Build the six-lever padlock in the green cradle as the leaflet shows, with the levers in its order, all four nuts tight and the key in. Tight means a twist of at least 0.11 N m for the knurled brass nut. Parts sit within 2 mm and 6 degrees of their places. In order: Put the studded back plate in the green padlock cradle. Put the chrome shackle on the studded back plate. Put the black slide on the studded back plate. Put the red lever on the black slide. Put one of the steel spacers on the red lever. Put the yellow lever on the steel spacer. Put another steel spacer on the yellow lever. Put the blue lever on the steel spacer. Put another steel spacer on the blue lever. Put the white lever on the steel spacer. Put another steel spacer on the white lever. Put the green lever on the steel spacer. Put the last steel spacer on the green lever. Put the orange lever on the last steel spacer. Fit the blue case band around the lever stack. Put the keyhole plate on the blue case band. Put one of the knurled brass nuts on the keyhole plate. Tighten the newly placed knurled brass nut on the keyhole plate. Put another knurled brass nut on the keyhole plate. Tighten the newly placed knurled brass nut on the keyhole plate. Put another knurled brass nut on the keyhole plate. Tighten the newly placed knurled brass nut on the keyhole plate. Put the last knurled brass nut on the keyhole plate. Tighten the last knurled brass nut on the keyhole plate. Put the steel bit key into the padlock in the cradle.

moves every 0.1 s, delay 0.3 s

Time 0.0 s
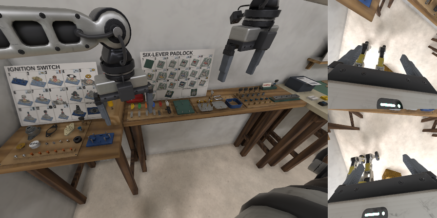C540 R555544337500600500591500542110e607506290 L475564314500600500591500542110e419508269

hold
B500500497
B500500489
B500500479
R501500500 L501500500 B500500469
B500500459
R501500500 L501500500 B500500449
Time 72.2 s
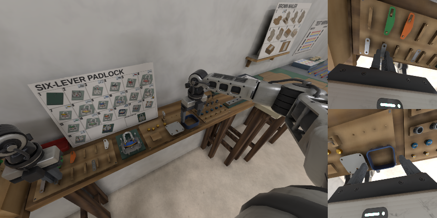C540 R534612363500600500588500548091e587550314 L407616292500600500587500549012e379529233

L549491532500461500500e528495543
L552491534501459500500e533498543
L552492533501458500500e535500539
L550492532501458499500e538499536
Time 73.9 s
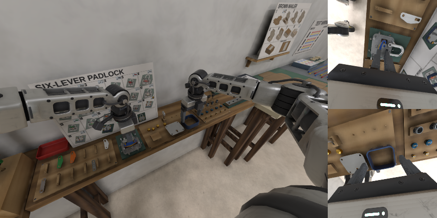C540 R534612363500600500588500548091e587550314 L463610328500600500453500588012e421531275

L500504500
L500509500
L500511500500500499500
L500510500
L499510500
L500509500
L500506500
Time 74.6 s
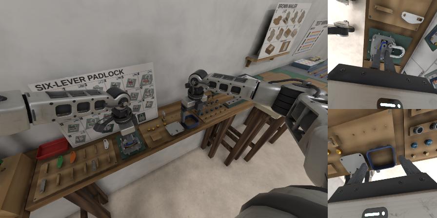C540 R534612363500600500588500548091e587550314 L463613328500600500453500588012e421533275

hold
hold
hold
L500500500500500500514
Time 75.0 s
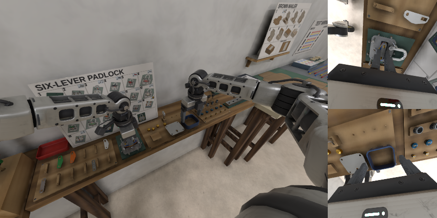C540 R534612363500600500588500548091e587550314 L463617328501600500453500588012e422535275

L500500500500500500505
hold
hold
hold
hold
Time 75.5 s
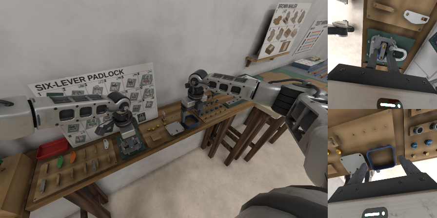C540 R534612363500600500588500548091e587550314 L463617328501600500453500588020e422535275

L500493500
L499485500
L493480500
L484480500
L469487500
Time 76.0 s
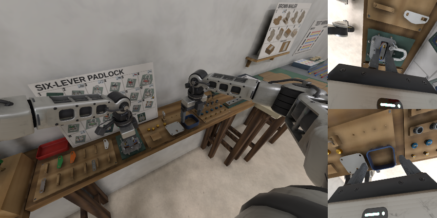C540 R534612363500600500588500548091e587550314 L463616328501600500453500588017e421535275

L456495499
L453500499500499500500
L459501500500499501540
L471503500499500501540
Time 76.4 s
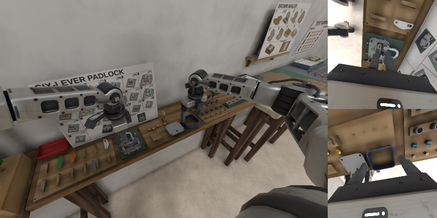C540 R534612363500600500588500548091e587550314 L455608329501600500453500588017e415530273

L482506500499500500526
L491510500
L497513500
L499513500
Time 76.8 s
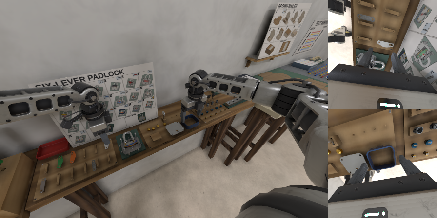C540 R534612363500600500588500548091e587550314 L438608328500600500452500588057e407531268

L500512500
L500507500
hold
hold
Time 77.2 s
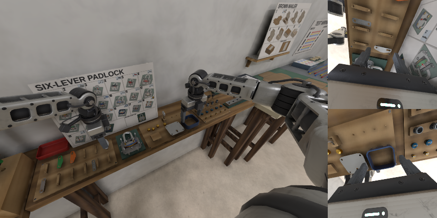C540 R534612363500600500588500548091e587550314 L436614328500600499452501588064e406534267

hold
L500500500
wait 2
L499504500
L499508501501500500500
L499510500
L500508500
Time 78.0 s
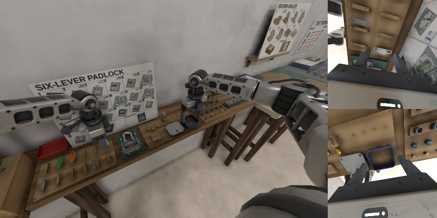C540 R534612363500600500588500548091e587550314 L436615328500600500452500588064e407535267

L500505500
hold
hold
L500500500500500500488
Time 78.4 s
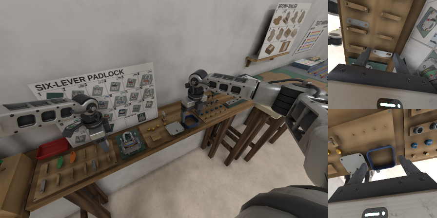C540 R534612363500600500588500548091e587550314 L435619328500600500452500588064e407537268

hold
hold
hold
L500499500500500500495
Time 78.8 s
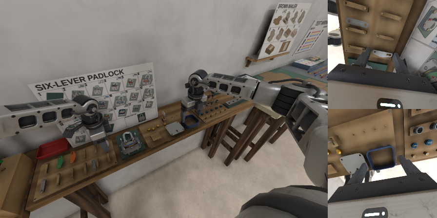C540 R534612363500600500588500548091e587550314 L435619328500600501452500588055e407537268

hold
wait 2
L499494501
L500487500
Re500499500 L501478500e499484499
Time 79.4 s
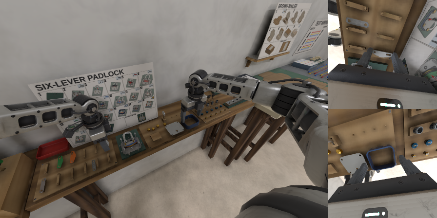C540 R534612363500600500588500548091e587550314 L435619328500600501452500588055e407537268

L503474500500502500500
L509480500500515500500
L517490500499529500500
L523497500499538501500
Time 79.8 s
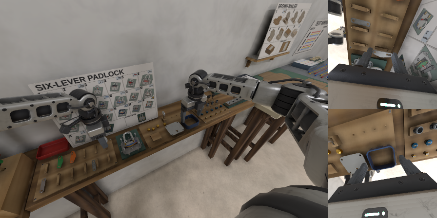C540 R534612363500600500588500548091e587550314 L435612329500600501452499588055e406533267

L526500500500542500500
L526500500500544500500
L525500500500544500500
L527500500500543500500
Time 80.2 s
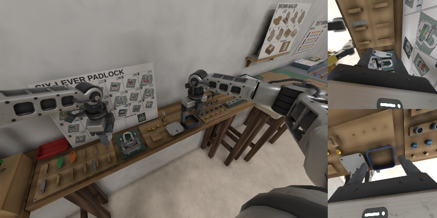C540 R534613363500600500588500548091e587550314 L443608328500600500496500600055e409531269

L526500500500543500500
L522500500500543500500
L518501500500539500500
L513504500500523500500
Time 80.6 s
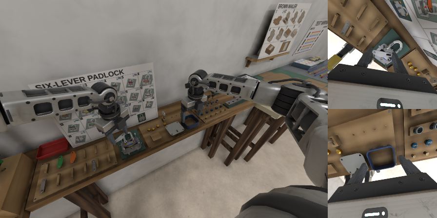C540 R534612363500600500588500548091e587550314 L455608328500600500559500581055e414532272

L508507500500508500500
L504505500
hold
L500500500
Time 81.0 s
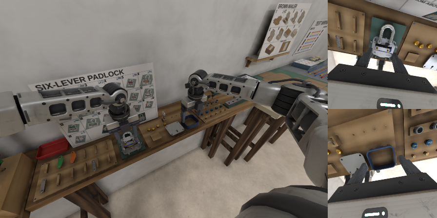C540 R534612363500600500588500548091e587550314 L462609328500600500588500547055e419534274

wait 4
L500504500500499500500
L500509500499497500500
L501511500
L500510500
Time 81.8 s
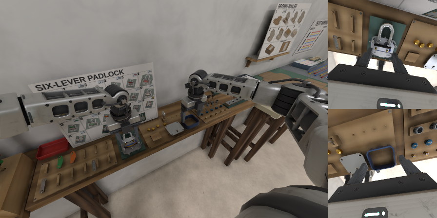C540 R534612363500600500588500548091e587550314 L463610328500600500588500547055e419535274

L500509500
L500509500
hold
hold
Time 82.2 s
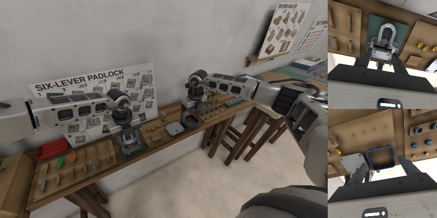C540 R534612363500600500588500548091e587550314 L463615328500600499587500549055e420537275

hold
L500500500501500500515
L500500500500500500506
hold
hold
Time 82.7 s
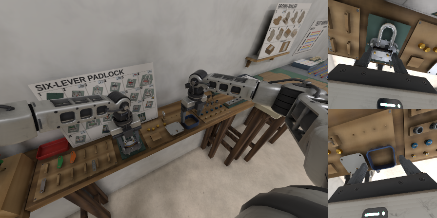C540 R534612363500600500588500548091e587550314 L463617328500600499587500549055e421539275

hold
hold
L500492500e499493500
L499484499e496488499
L491480494e487485495
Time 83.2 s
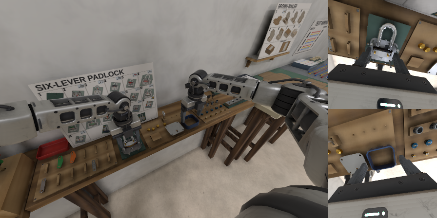C540 R534612363500600500588500548091e587550314 L463617328500600499587500549061e421539275

L481482488e477485489
L467489480e464486480
L456497472e457489473
L451501468500501500500
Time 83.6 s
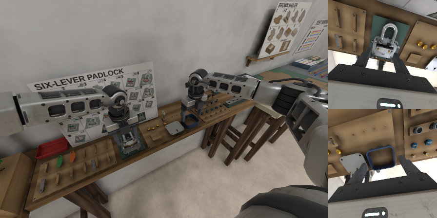C540 R534612363500600500588500548091e587550314 L460610326500600500587500549061e418534274

L450503467500501500460
L449505467
L449506467
L450506468
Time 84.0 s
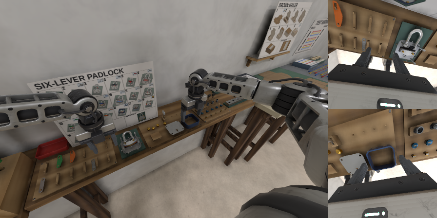C540 R534611363500600500588500548091e587549314 L441607314500600500588500548061e401528263

L450506468
L452506469e478498458
L455506471
L463505477
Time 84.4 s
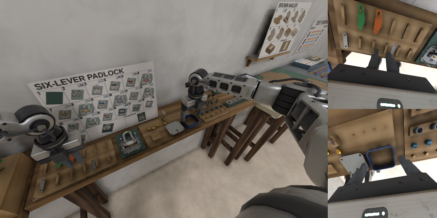C540 R534611363500600500588500548091e587549314 L419610300500600500588500548021e385528245

L473505482
L483506489
L491508494
L496505497
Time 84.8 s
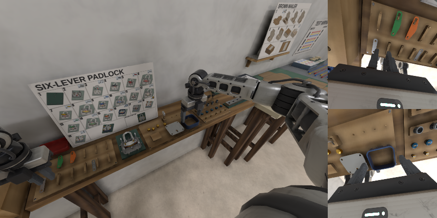C540 R534612363500600500588500548091e587550315 L401613289500600500588500548021e377529228

hold
L500500501
L500500501
hold
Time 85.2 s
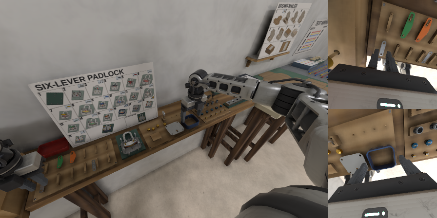C540 R534612363500600500588500548091e587550314 L397615286500600500588500548021e376531224

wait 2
L500504501500501500500
L499507501
L499509501
L499508500
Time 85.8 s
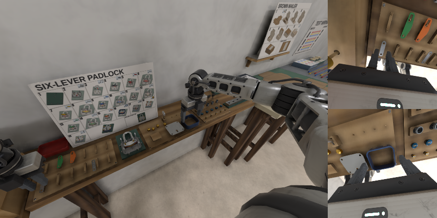C540 R534612363500600500588500548091e587550314 L397616286500600500588500548021e376531224

hold
L500501500
L500500500501500500488
hold
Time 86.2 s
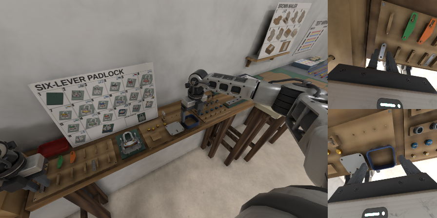C540 R534612363500600500588500548091e587550314 L397619286500600500588500548021e376532225

hold
L500500500500500500497
L500500500500500500496
hold
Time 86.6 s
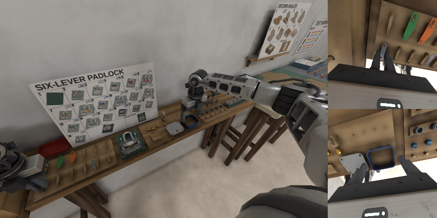C540 R534612363500600500588500548091e587550314 L397619286500600501588500547012e376532225

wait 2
L500493501
L502487502500499500500
L509488506500494500500
L518493511499487500500
L531494519499479500500e509494527
L541494526500473500500e514496537
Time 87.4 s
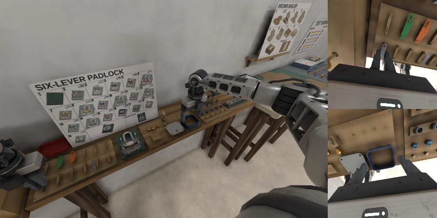C540 R534612363500600500588500548091e587550314 L398616287500600501587500549012e376531224

L547493531500468500500e519498542
L550493532500465499500e524498544
L552493532501465500500e528498543
L551492533501464500500e532500542
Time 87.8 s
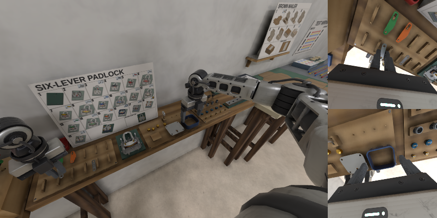C540 R534613363500600500588500548091e587550314 L412613296500600500565500576012e380531235

L550493532500463500500e535500539
L549494531500463499500
L548495531501466500500
L546497529501471500500
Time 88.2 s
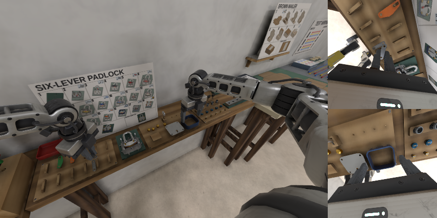C540 R534612363500600500588500548091e587550314 L435610311500600500517500599012e392530255

L539499525501475500500
L531501519500478500500
L519504513500486500500
L510507507501494500500
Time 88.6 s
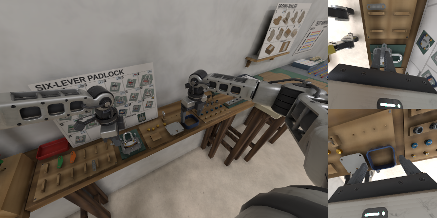C540 R534612363500600500588500548091e587550314 L455608324500600500469500595012e410531269

L504505503
L501502501
L500500500500500500500
hold
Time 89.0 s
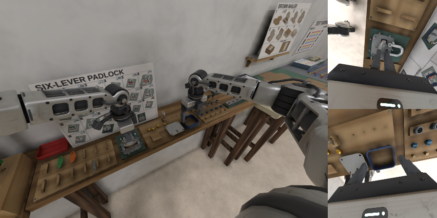C540 R534612363500600500588500548091e587550314 L463610328500600500453500588012e420533275

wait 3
L499504500
L499508500
L499510500
L500509500
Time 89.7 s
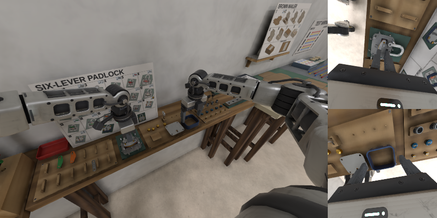C540 R534612363500600500588500548091e587550314 L463610329500600500453500588012e420534275

L501509499
L501508500
L500505500
hold
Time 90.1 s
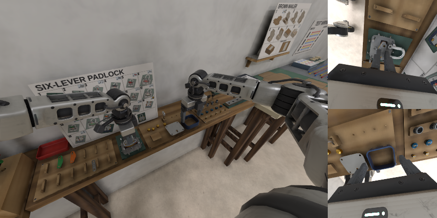C540 R534612363500600500588500548091e587550314 L463614329500600500453500588012e421536275

hold
hold
L499500500500500500515
L499500500500500500505
L500500500
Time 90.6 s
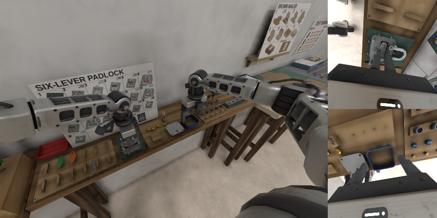C540 R534612363500600500588500548091e587550314 L463616328500600500453500588012e421537275

hold
hold
hold
L500492500
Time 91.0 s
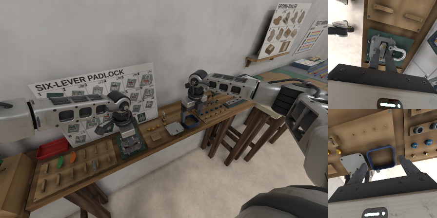C540 R534612363500600500588500548091e587550314 L463616328500600500453500588017e421537275

L498484499
L488481496
L475483493
L459490488
L447498483e461490476
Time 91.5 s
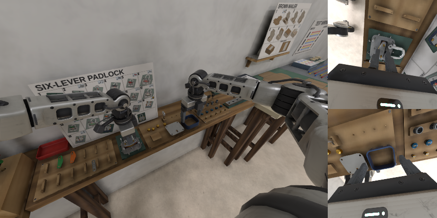C540 R534612363500600500588500548091e587550314 L462613328500600500453500588017e420535275

L442503481
L442504482500500500540
L441505482500500500540
L442507482499500500540
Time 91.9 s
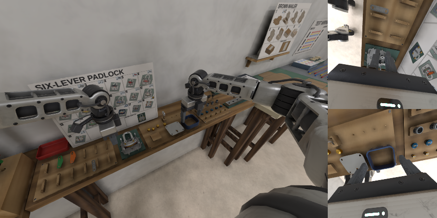C540 R534612363500600500588500548091e587550314 L446608323500600500453500588017e406530267

L444508482499500500514
L446507483
L456506486
L467505490
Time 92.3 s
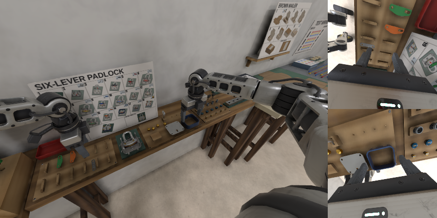C540 R534612363500600500588500548091e587549314 L420610315500600500453500588059e392530254

L479507494
L488508496
L495506498
hold
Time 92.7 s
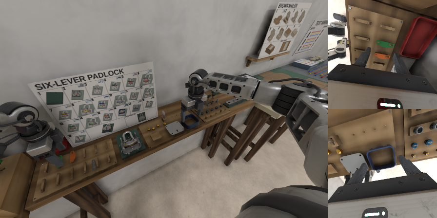C540 R534612363500600500588500548091e587549314 L401613309500600500453500588064e384532244

hold
hold
hold
hold
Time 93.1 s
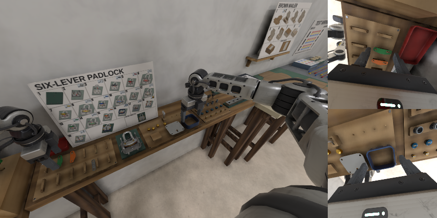C540 R534612363500600500588500548091e587549314 L398615308500600500453500588064e383533243

hold
L500503501e501498501
L500507501500499500500
L500509501
L499509500
hold
L500501500
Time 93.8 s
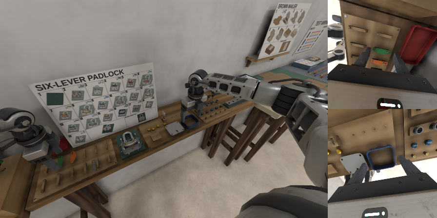C540 R534612363500600500588500548091e587550314 L398617308500600500452500588064e384533243

L501500500501500500488
hold
L499500500500500500500
hold
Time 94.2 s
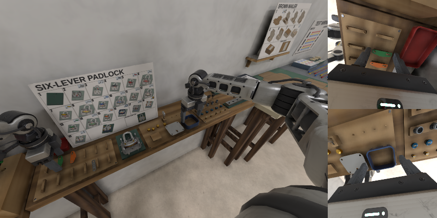C540 R534612363500600500588500548091e587550314 L397619308500600500452500588064e384535244

L500500500500500500495
hold
hold
L500493500
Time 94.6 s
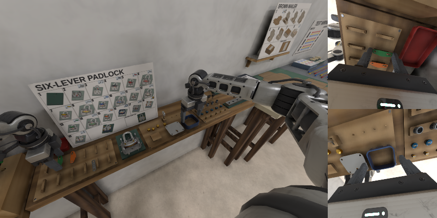C540 R534612363500600500588500548091e587550314 L397619308500600500452500588055e384535244

L502487501500501500500
L511487504500508500500
L523492507499516500500
L538493511499526500500
L549491515500534500500
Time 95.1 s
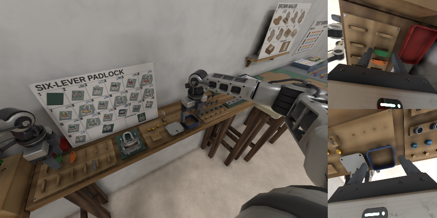C540 R534612363500600500588500548091e587550315 L398616309500600501454499589055e384533243

L556490517500538500500
L559491518500540500500e526497530
L558492518500542500500e531496532
L557492518500542499500
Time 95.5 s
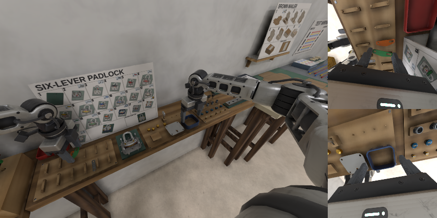C540 R534612363500600500588500548091e587550314 L416612314500600500495500600055e389532250

L557494517500540499500
L555497516501536500500
L547500514501532500500
L537501512500527500500
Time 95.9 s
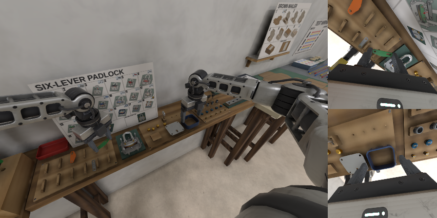C540 R534612363500600500588500548091e587550314 L442608322500600500555500584055e401531264

L524504508500517500500
L513506504500508500500
L505505501
hold
